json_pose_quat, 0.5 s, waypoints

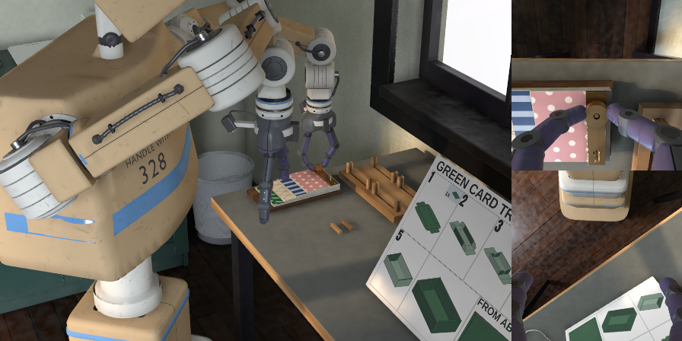R 283 22 313, 0 0 -100, 0 100 0, 126, tips 0 -74 146, 0 74 147. L 236 648 48, -1 0 -100, 74 67 0, 18, tips 0 17 145, 0 -17 145. Base. Camera 587 -1194 1015, -24 85 -46, 97 26 -2
{"right": {"position": [0.283, 0.022, 0.313], "rotation": [0.001, 0.000, -1.000, 0.001], "gripper": 0.126, "thumb": [0.000, -0.074, 0.146], "index": [0.000, 0.074, 0.147]}, "left": {"position": [0.236, 0.648, 0.048], "rotation": [0.002, -0.403, -0.915, 0.002], "gripper": 0.018, "thumb": [0.000, 0.017, 0.145], "index": [0.000, -0.017, 0.145]}, "base": [0.000, 0.000, 0.000]}

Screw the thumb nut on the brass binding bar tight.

{"right": {"rotation": [0.000, 0.000, -1.000, 0.001]}, "left": {"position": [0.236, 0.647, 0.048], "rotation": [-0.002, -0.459, -0.889, 0.002], "gripper": 0.014, "thumb": [0.000, 0.018, 0.145], "index": [0.000, -0.016, 0.145]}}
